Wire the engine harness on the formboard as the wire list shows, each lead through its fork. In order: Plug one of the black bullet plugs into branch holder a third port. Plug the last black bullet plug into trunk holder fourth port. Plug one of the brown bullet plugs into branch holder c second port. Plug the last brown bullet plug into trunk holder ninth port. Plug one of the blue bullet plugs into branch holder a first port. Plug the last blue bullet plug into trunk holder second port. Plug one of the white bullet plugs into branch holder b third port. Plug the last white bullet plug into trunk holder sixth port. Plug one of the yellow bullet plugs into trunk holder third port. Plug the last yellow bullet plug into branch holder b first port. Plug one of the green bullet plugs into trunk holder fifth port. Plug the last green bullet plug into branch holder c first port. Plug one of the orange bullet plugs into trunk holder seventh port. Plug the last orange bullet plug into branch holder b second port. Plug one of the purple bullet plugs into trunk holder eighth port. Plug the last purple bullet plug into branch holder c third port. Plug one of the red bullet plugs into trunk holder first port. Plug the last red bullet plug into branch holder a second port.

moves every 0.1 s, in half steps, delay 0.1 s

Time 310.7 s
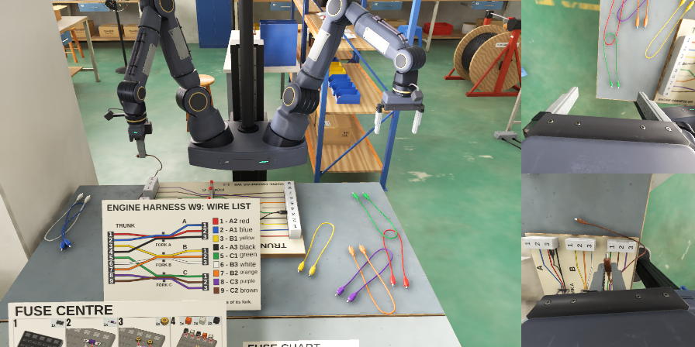C531 R397669556500600500487500599011e416553606 L609638537500600500400500499110e570555600

hold
hold
B499500500
B491496500
B477491500
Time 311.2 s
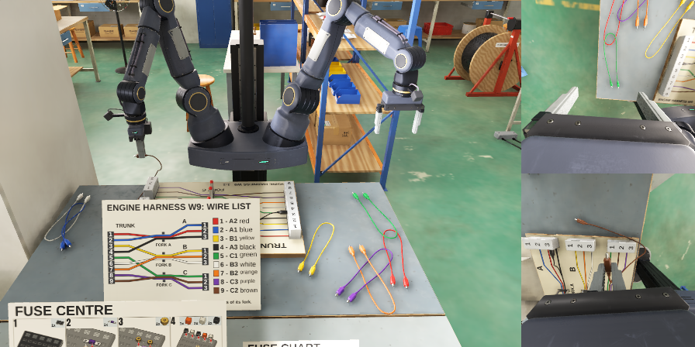C531 R397669556500600500487500599011e415553607 L609638537500600500400500499110e570555602

B464486499
B458484499
B462485500
B473489500
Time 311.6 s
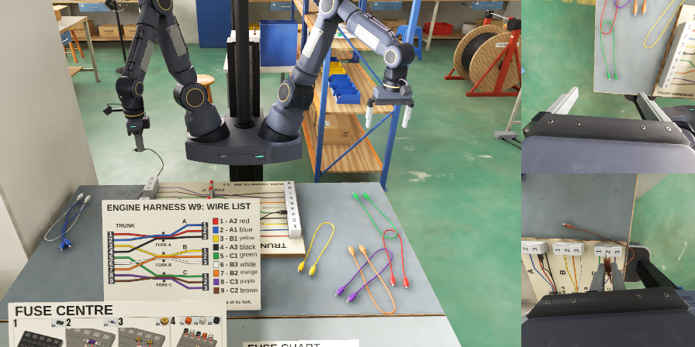C531 R392669570500600500487500599011e411553620 L603638551500600500400500499110e564555614

hold
hold
hold
hold
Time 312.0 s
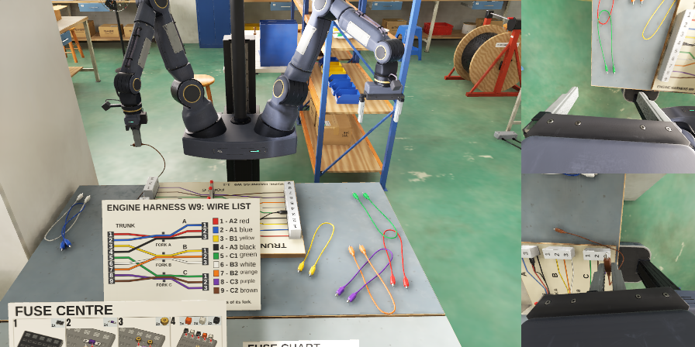C531 R389669576500600500487500599011e408553626 L601638556500600500400500499110e562555620

hold
hold
hold
hold
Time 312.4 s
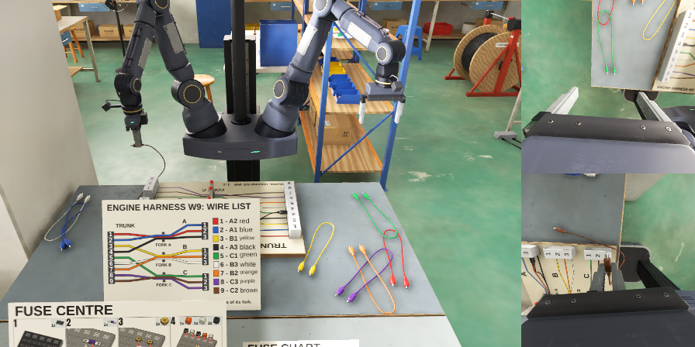C531 R389669576500600500487500599011e408553626 L601638557500600500400500499110e562555620

R519514493500502500500
R542532485500506500500
R566552479500510500500
R583566475500512500500
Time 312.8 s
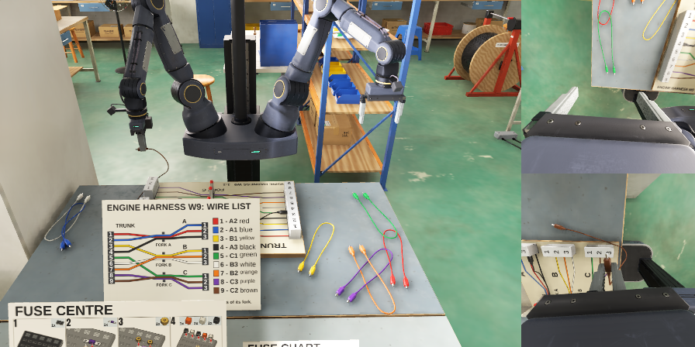C531 R397675573499600501491499600011e400555622 L601638557500600500400500499110e562555620

R581582474498512499500
R568596476498512499500
R545606483498510499500
R520606491e456584375
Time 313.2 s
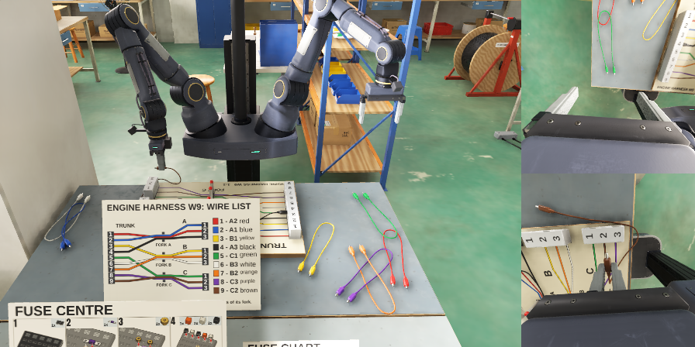C531 R411695568500600501498499600011e383570596 L601638557500600500400500499110e562555620

R501586498
R493560500
R493530500
hold
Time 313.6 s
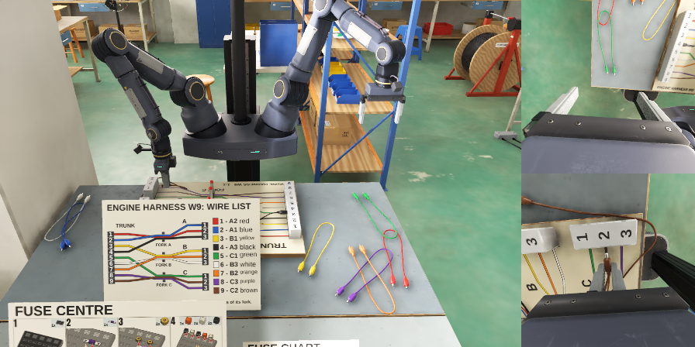C531 R411709567500600500499500600011e378581583 L600638557500600500400500499110e562555620

hold
hold
hold
R497474501
R497444498500502500500
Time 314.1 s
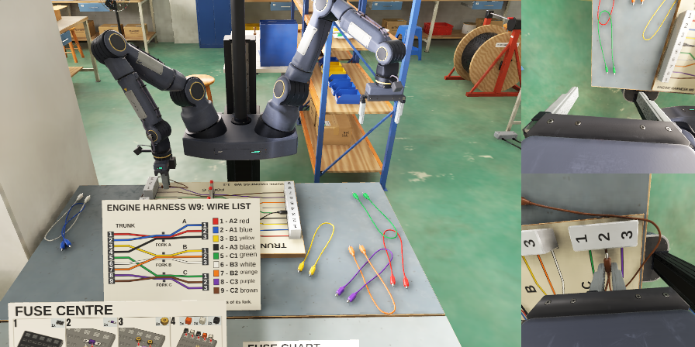C531 R411709567500600500499500600011e378580584 L601638557500600500400500499110e562555620

R491412492498506499500
R485394486498510499500
R472390476497518498500
R462388466497524498500
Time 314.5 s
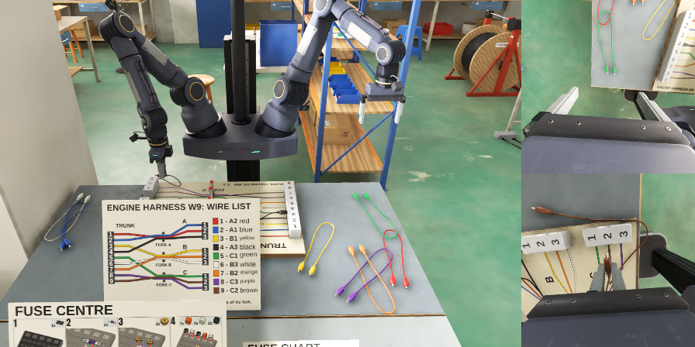C531 R409690565500600499505501600011e387564604 L601638557500600500400500499110e562555620

R454390456495530497500
R451394454494534499500
R446396454494536499500
R445398453494536499500
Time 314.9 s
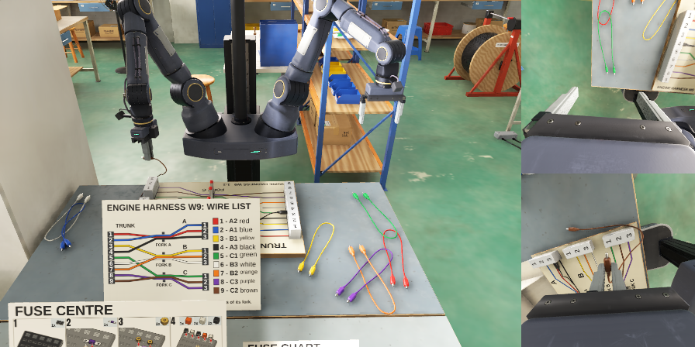C531 R401670557501600495524504597011e395558616 L601638557500600500400500499110e562555620

R443398451493536500500
R444394450495538501500
R447396452495538501500
R446392451495538501500
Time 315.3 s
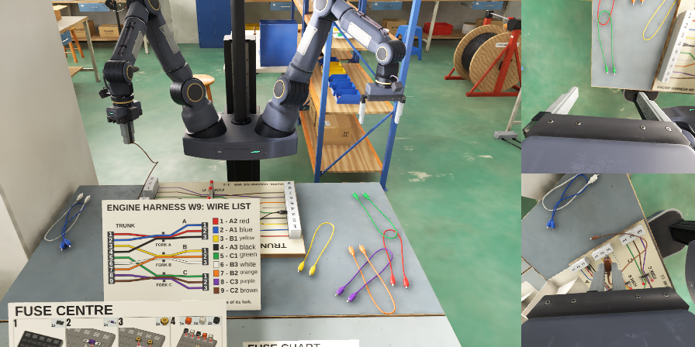C531 R388646545499600491551509586011e400555621 L601638557500600500400500499110e562555620

R444394450493536503500
R445398453493536503500
R449408457493532503500
R452418464495528501500e471514475
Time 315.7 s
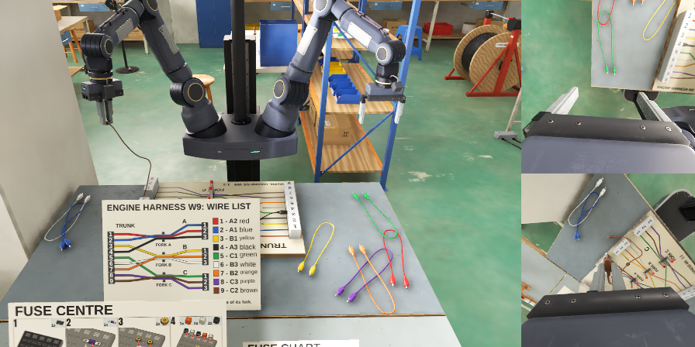C531 R377624535495599487571513569011e397556618 L601638557500600500400500499110e562555620

R464440474496522502500
R474458484498516503500
R486466489499508502500
R490470494499506502500
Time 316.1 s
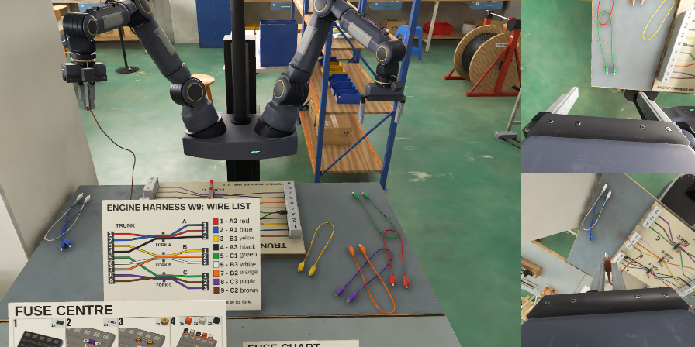C531 R371613530492599486580515559011e394558615 L600638557500600500400500499110e562555620

R490470497
R494468499
R497468501
R501468503
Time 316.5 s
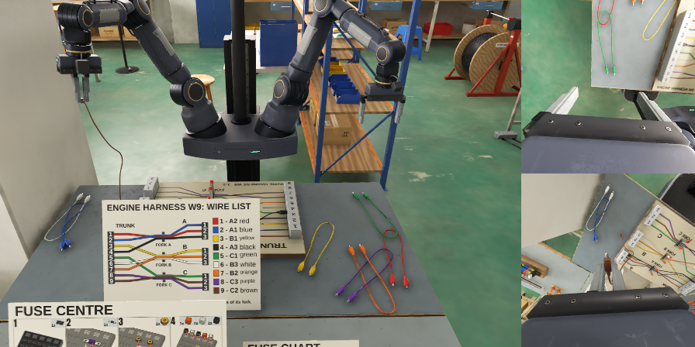C531 R369606528491598486581516556011e393559612 L601638557500600500400500499110e562555620

R501470503
R501470503
R501462503
R501454503
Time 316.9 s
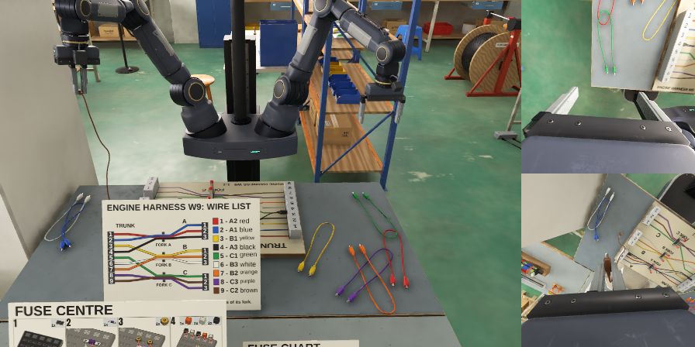C531 R369600528490598485581516556011e392559611 L601638557500600500400500499110e562555620

R498454499498502499500
R494460494497502501500
R491474488496500502500
R490488485495500504500
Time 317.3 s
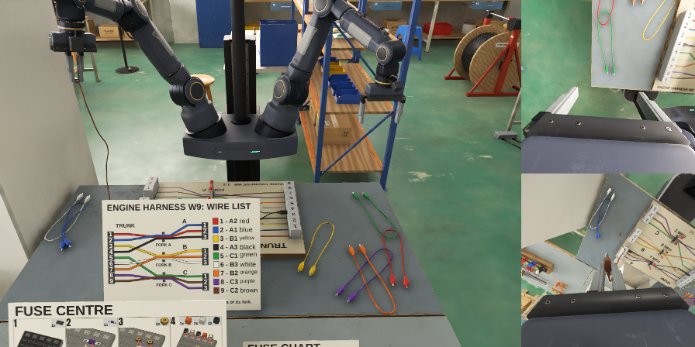C531 R369590527490598484581517556011e391561607 L601638557500600500400500499110e562555620

R490500485493500503500
R489506484493500503500
R489510484493500503500
R489510484492502505500
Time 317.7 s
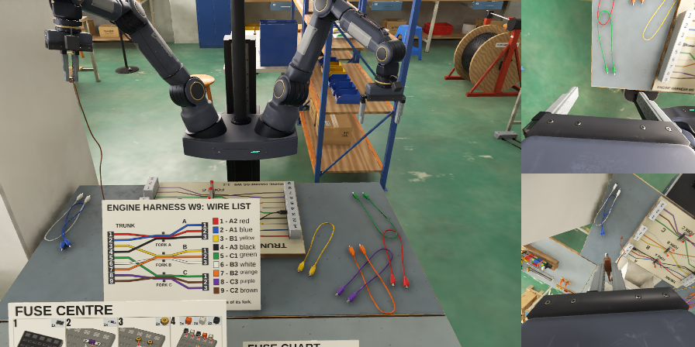C531 R367591524488597481581520555011e391561606 L601638557500600500400500499110e562555620

R490510485492502505500
R491510483493500503500
R491510483493500503500
R489510484493500503500
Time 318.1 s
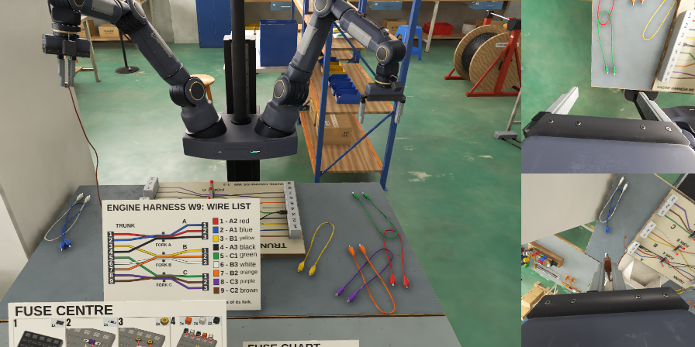C531 R364593519485596476581526553011e390562606 L601638557500600500400500499110e562555620

R489510484493500503500
R490510485493500503500
R496506491
R499500497
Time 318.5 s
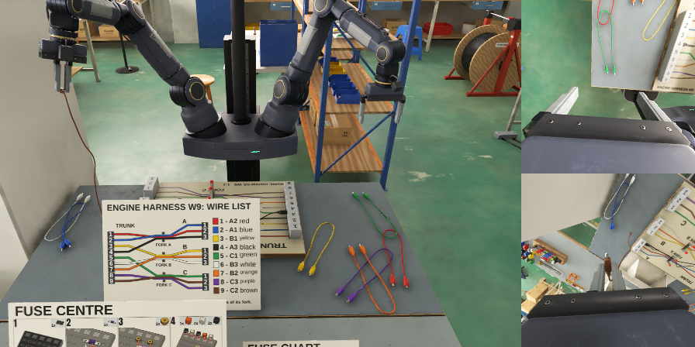C531 R362596515483595472580530552011e390562605 L600638557500600500400500499110e562555620

hold
hold
hold
hold
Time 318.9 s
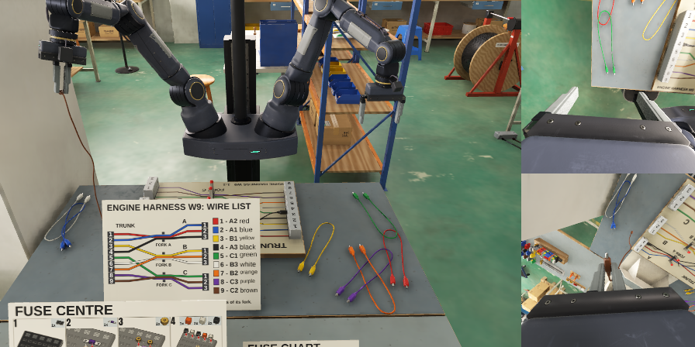C531 R362596515483594472580530552011e390562605 L601638557500600500400500499110e562555620

R500498504
hold
hold
R501498503
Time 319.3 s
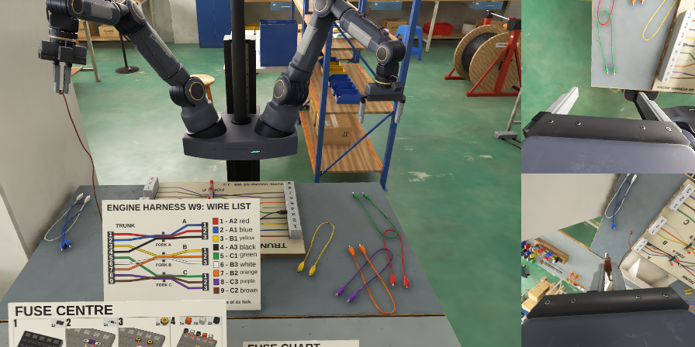C531 R362596515483594472580530552011e390562605 L601638557500600500400500499110e562555620

hold
hold
R501498503
hold
R499500502
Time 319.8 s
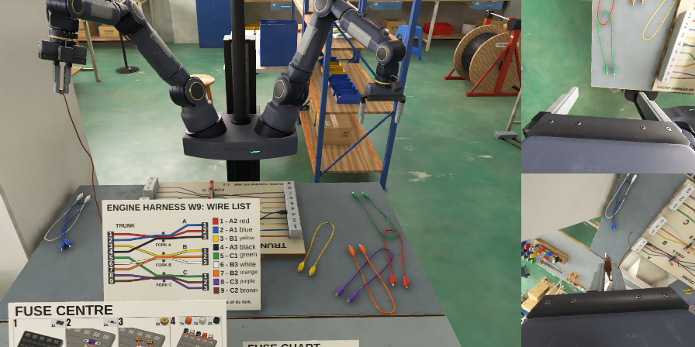C531 R362596515483594472580530552011e390562605 L601638557500600500400500499110e562555620

R497506498499502502500
R492526502503500499500
R489556514511498493500e483512497
R481586528520498486500
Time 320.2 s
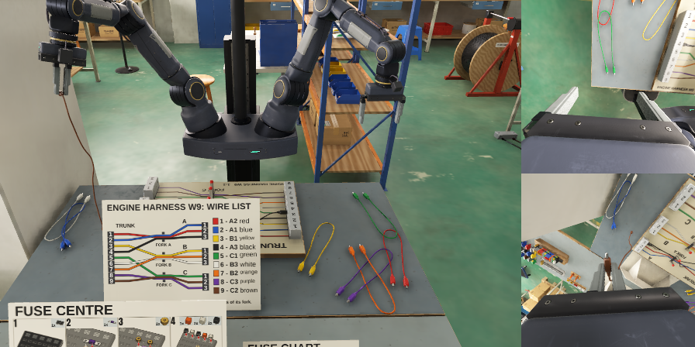C531 R362598515483595473580530552011e389562605 L601638557500600500400500499110e562555620

R475608534526498483500
R482616538528494484500
R500614542525490485500
R523606551521484489500
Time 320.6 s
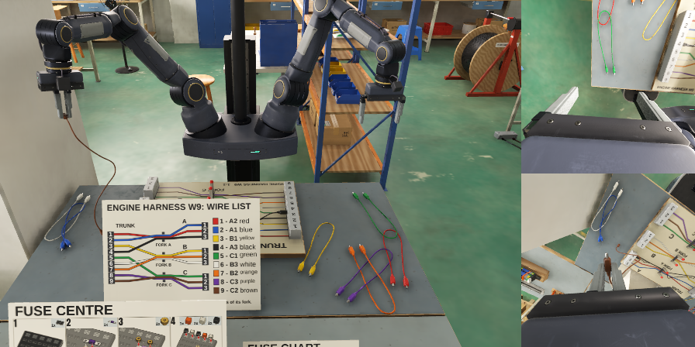C531 R358620521494599489581511558011e384567602 L600638557500600500400500499110e562555620

R549598558514474492500e498494527
R564584560507468497500
R576576560503466499500
R581574556500464500500
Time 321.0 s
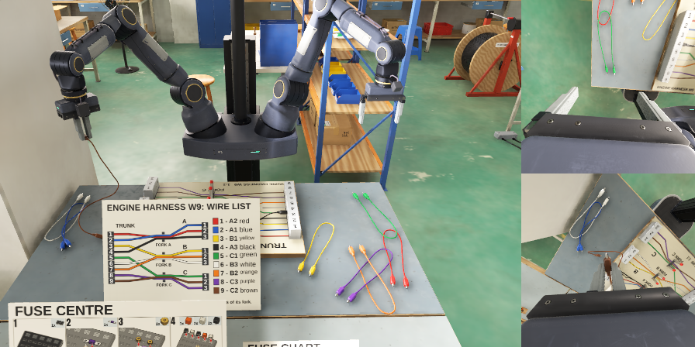C531 R368643534500600500568500573011e385564609 L600638557500600500400500499110e562555620

R584574555500462500500
R578572556501464498500
R580576560501464498500
R578576561499464497500
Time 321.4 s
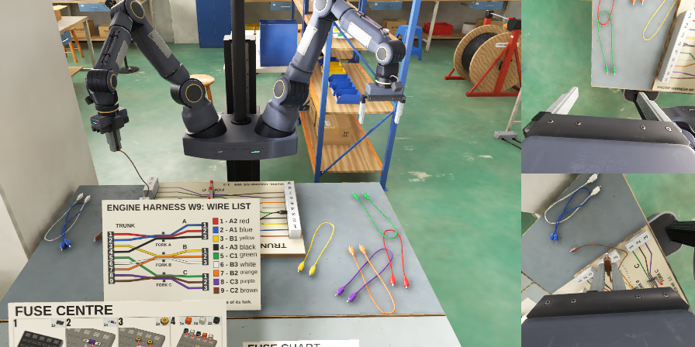C531 R383657544499600500549500587011e389561612 L601638557500600500400500499110e562555620

R578578561498464499500
R578580564500464500500e487510490
R576576560500464500500e477518477
R567582555501466498500
